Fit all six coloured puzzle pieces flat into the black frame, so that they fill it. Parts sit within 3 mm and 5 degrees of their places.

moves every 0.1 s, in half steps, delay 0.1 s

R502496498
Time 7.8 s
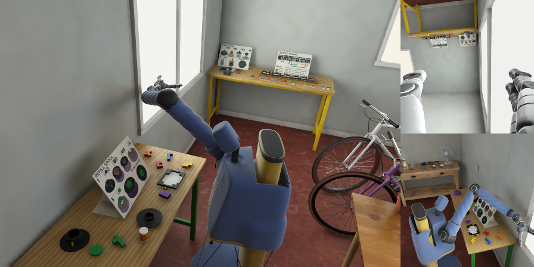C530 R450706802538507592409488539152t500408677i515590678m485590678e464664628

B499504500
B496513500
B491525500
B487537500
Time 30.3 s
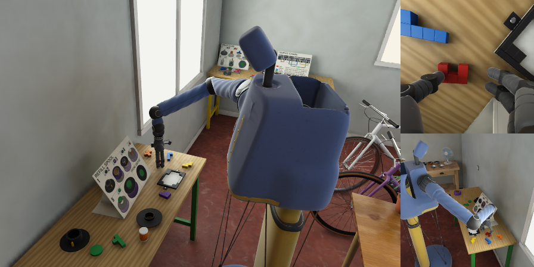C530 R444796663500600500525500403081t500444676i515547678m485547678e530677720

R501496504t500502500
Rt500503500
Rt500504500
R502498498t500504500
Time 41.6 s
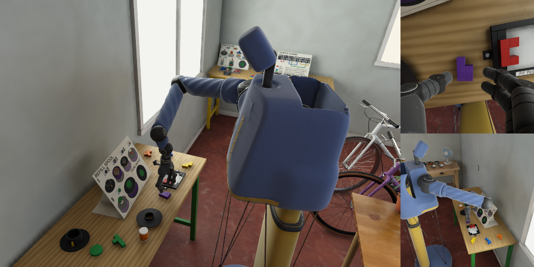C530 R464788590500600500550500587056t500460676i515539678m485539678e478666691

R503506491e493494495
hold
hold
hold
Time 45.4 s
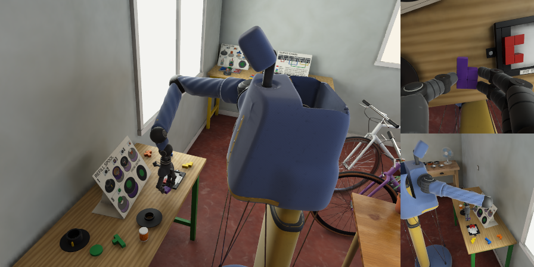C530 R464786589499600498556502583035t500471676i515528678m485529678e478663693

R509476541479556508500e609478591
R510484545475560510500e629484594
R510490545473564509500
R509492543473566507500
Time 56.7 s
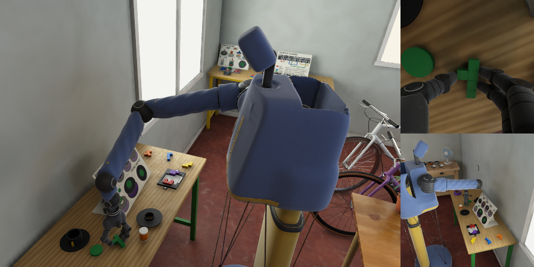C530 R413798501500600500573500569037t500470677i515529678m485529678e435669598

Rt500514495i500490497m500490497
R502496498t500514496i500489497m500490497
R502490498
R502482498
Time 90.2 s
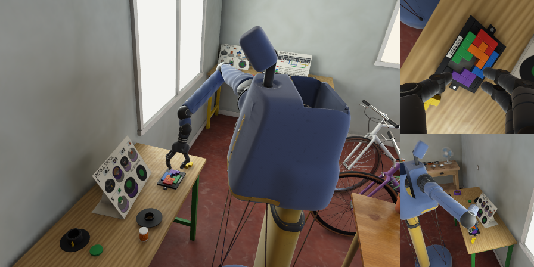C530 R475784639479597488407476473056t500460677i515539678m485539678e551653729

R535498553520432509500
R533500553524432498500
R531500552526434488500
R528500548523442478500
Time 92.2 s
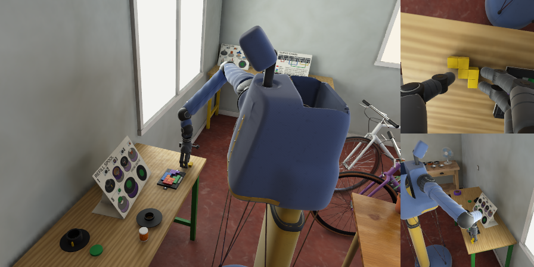C530 R490798665500600500476500403048t500464676i515535678m485535678e554652730

hold
R502498498
R502498498t500504500i500496500m500495500
hold
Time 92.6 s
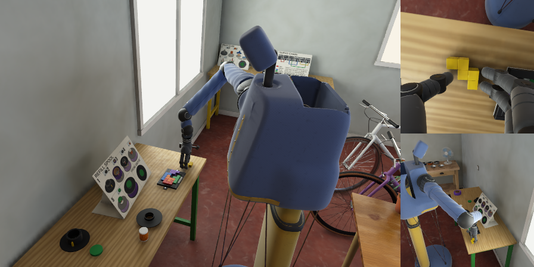C530 R490798665500600500476500403052t500462676i515536678m485536678e554652730

Ri500496500
Rt500504500i500496500m500495500
Rt500504500i500496500m500495500
Ri500496500
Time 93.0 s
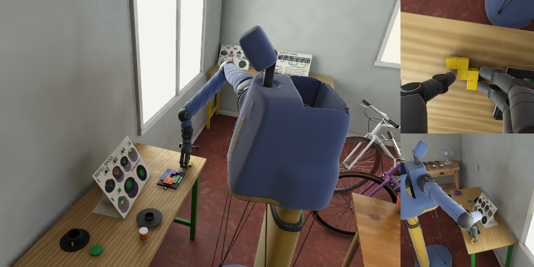C530 R490798665500600500476500403041t500467676i515531678m485530678e554652730

Rt500504500i500496500m500495500
Rt500500501i500501500m500499500
Rt500505499i500497499m500496499
Rt500510497i500493498m500492498
Rt500514496i500490498m500490497
hold
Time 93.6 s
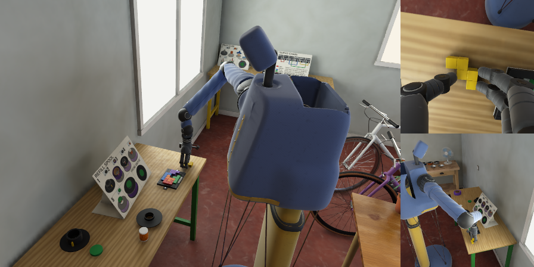C530 R490798665500600500476500403036t500470676i515529677m485528678e554652730

R502494498t500513496i500490498m500489497
R502486498t500513496
R502476498
R502466498
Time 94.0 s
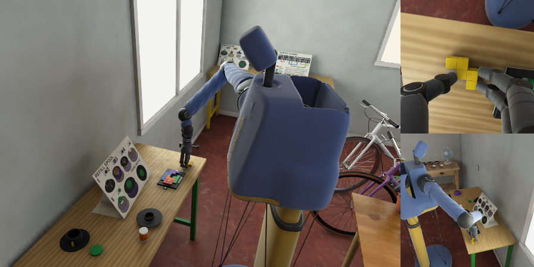C530 R490797665500600500476500403035t500470676i515528678m485527678e554652730

R502464498
R502470498
R502480498
R502488498
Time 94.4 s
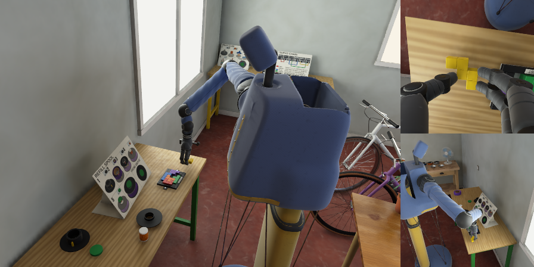C530 R490790665500600500476500403035t500470676i515528678m485527678e557650730

hold
hold
hold
R500490498500488500500
R499484496500476502500
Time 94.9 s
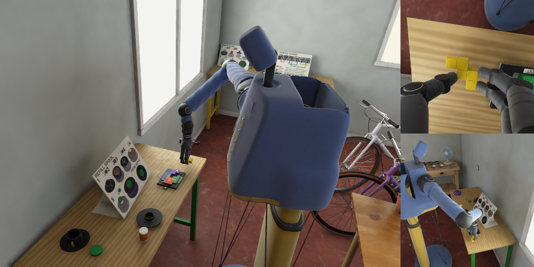C530 R491789665500600500477500403035t500470676i515528678m485527678e558649731

R498482486501462504500
R494484479499448506500
R493488473499438508500
R493492473500432512500
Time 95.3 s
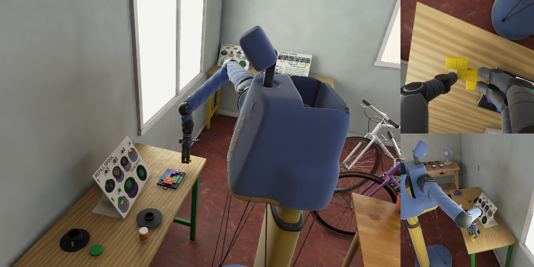C530 R489787663497600499504499400035t500470676i515528678m485527678e559649731

R493494473500432512500
R494494475502430510500
R492494475504430510500
R492496477504430510500
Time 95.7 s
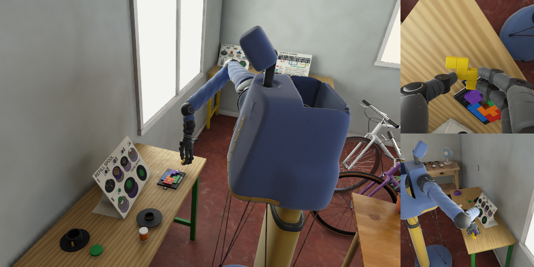C530 R487786657491599496553502416035t500470676i515528678m485527678e560649731

R492496477505428507500
R494496477507430507500e490496500
R494496477507430505500e486498498
R492496475509426505500
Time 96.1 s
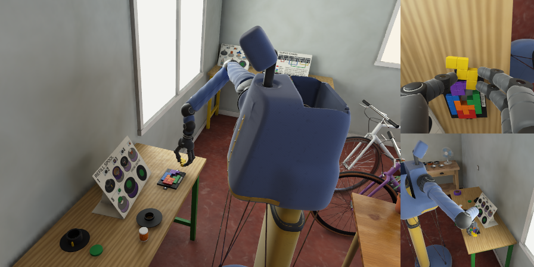C530 R485786652487599494588508453035t500470676i515528678m485527678e558649731

R492498477509428505500
R492498477509430503500
R492496477508430501500
R492496475510430498500
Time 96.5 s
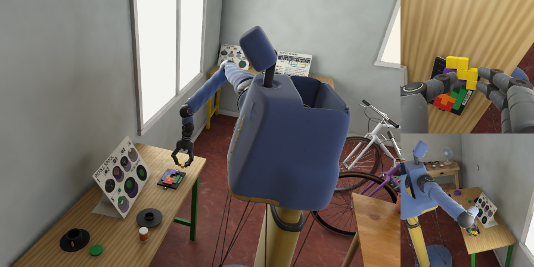C530 R483786647488599494598513514035t500470676i515528678m485527678e552651730

R492498475510430498500
R490498475510430496500e449510488
R489498473511430494500e437508486
R489498471511432494500
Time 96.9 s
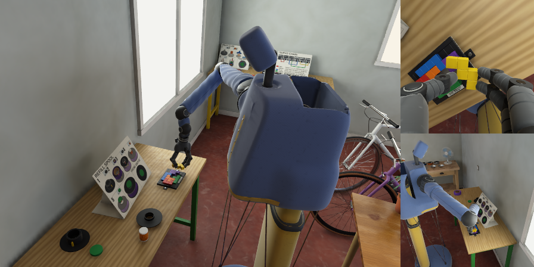C530 R481786642493600495577508563035t500470676i515528678m485527678e540654727

R491502471509438492500
R491502473507444493500
R492502477503454495500
R494504479502464498500
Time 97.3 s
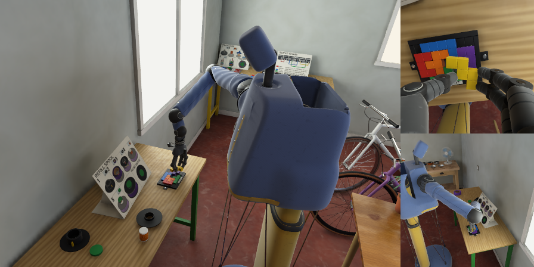C530 R479786637499600499541501591035t500470676i515528678m485527678e528658723

R497510484502480500500
R498514490502492500500
hold
hold
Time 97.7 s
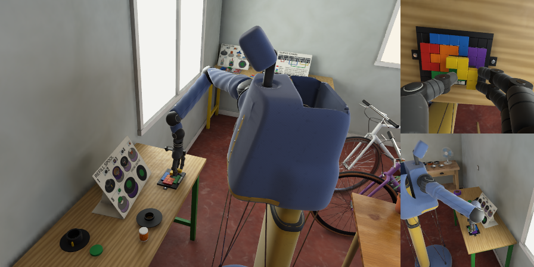C530 R478789634500600500528500596035t500470676i515528678m485527678e524660721

R502498498500500502500
hold
hold
hold
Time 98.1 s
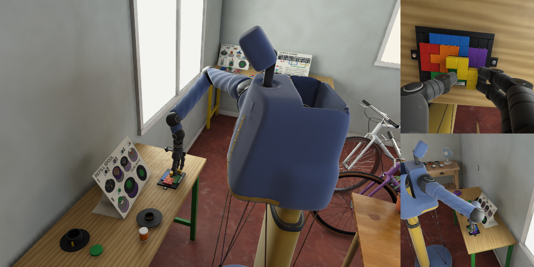C530 R478790634499600500528500596035t500470676i515528678m485527678e524660722

R501500496
R501504494500498498500
R501506496
R502506498
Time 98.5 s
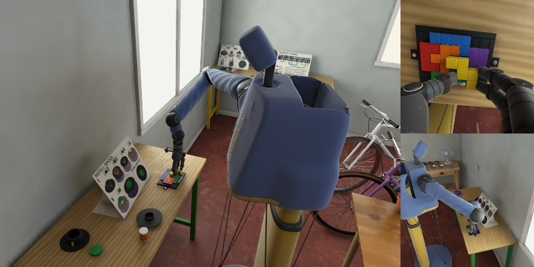C530 R478790634500600500527500596035t500470676i515528678m485527678e523660721

R502504498
R502504498
R502504498
R502502498
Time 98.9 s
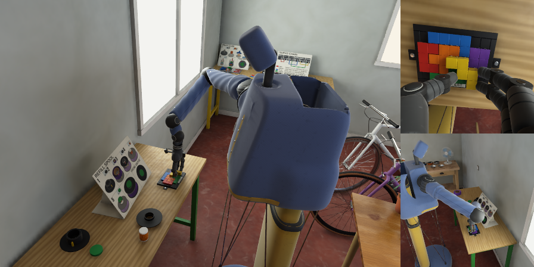C530 R478792634500600500527500596035t500470676i515528678m485527678e523661721

R502502498
R504502497500502500500
R504502497
hold
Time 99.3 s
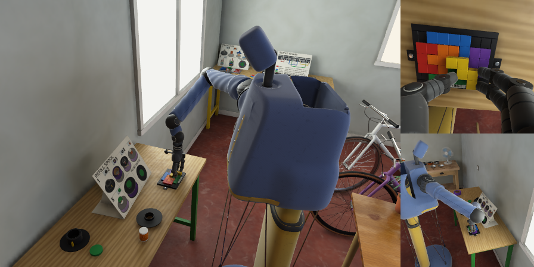C530 R478793634500600500528500596035t500470676i515528678m485527678e523662721

hold
Rt500511497i500491498m500491498
Rt500505499i500496499m500496499
Rt500499500i500501500m500501500
Rt500498500i500502500m500502500
Rt500497500i500503500m500503500
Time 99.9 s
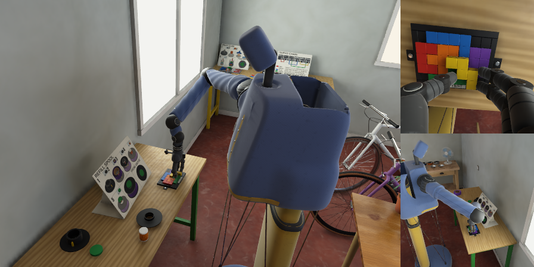C530 R478794634500600500528500596038t500468677i515530678m485529678e523662721

hold
Rt500499500
Ri500501500m500502500
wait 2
R502496498
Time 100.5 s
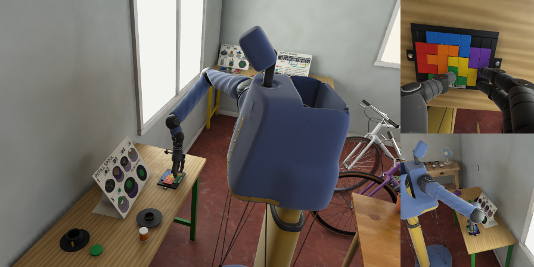C530 R478793634500600500528500596043t500466677i515532678m485532678e523662721

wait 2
R502496498t500499500e500492502
hold
R500496498
hold
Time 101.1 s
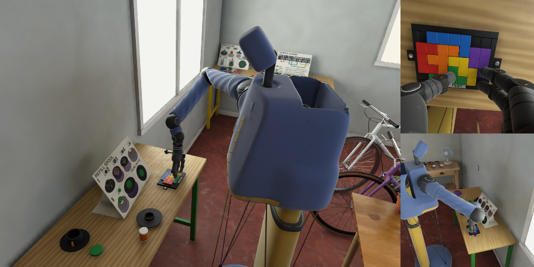C530 R478793634500600500528500596044t500466677i515532678m485532678e522661721

R502496498
R502486498500500502500
R502472498503500504500t500498500i500503500m500503500
R504462497506500511500t500490500i500511500m500511500
R505458495512500522500t500481500i500519500m500519500
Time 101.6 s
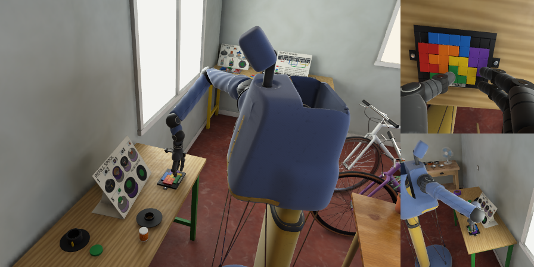C530 R478790634499600500528500596045t500465677i515533678m485533678e523660721

R505456495515500530500t500476500i500525500m500524500
R505456495516500536500t500476500i500525500m500525500
R505460495516500536500
R505464495515500532500m500509499
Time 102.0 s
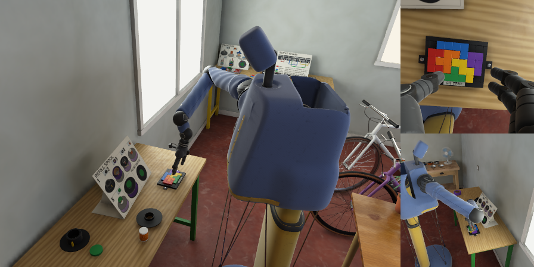C530 R478781634478597510528497596095t500440677i515558679m485558679e527659723

R505468495512500526500
R503472495511500520500
R503476495509500517500
R503480493506500511500
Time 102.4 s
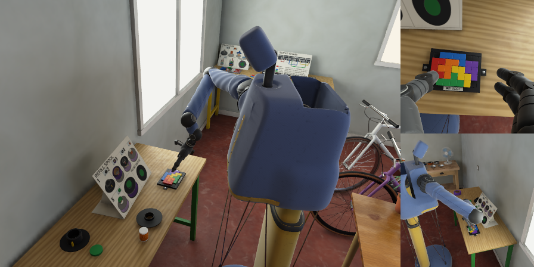C530 R478775634459590518529494596111t500433677i515566678m485567678e526661722

R503486495503500506500
hold
hold
R503496493
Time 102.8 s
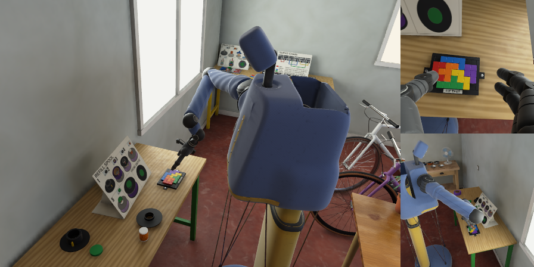C530 R478772634455587520529494595111t500433677i515566678m485567678e526661722

hold
hold
hold
hold
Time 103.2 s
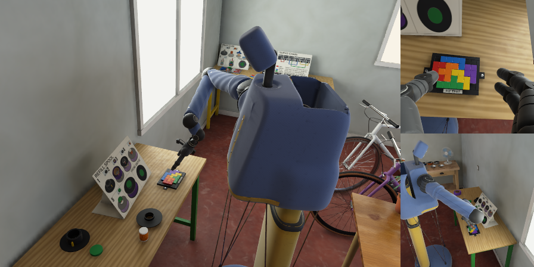C530 R478772634455587520529494595111t500433677i515566678m485567678e525662722

hold
hold
hold
hold
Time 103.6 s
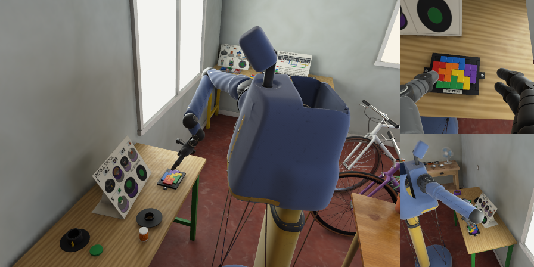C530 R478772634455587520529494595111t500433677i515566678m485567678e525662722

hold
hold
hold
hold
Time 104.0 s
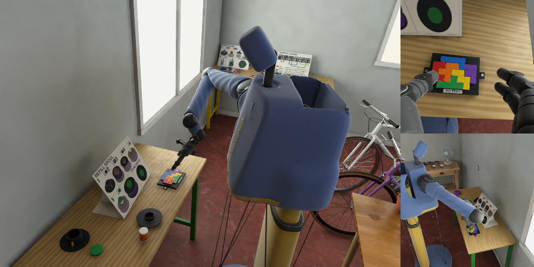C530 R478772634455587520529494595111t500433677i515566678m485567678e525662722

done
